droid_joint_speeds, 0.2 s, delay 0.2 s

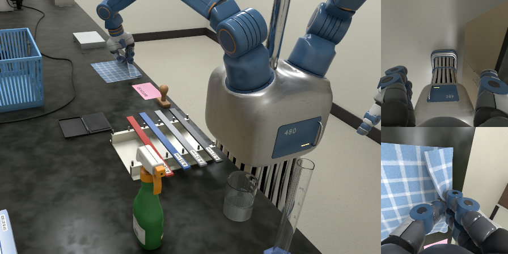R joints -5 -63 -139 63 -37 65 132, -502 -347 941, -1 30 -95, -3 95 30, 0, tips 0 -6 116, 16 8 120, -16 8 119. L joints -39 40 -15 98 -10 53 124, 447 -23 1096, 0 0 -100, 0 -100 0, 115, tips 0 72 116, 15 -71 117, -15 -71 117. Torso joints 266. Camera 899 -827 1523, -74 43 -52, 46 88 7

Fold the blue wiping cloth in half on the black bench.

[-0.24, -0.24, 0.38, -0.49, -0.32, 0.39, 0.16, 1.00, 0.000, 0.000, 0.000, 0.000, 0.000, 0.000, 0.000, 0.000, 0.000, 0.00, 0.01, 0.00, 0.00, 0.00, -0.01, 0.00, 0.00, 0.000, 0.000, 0.000, 0.000, 0.000, 0.000, 0.000, 0.000, 0.000, 0.004]
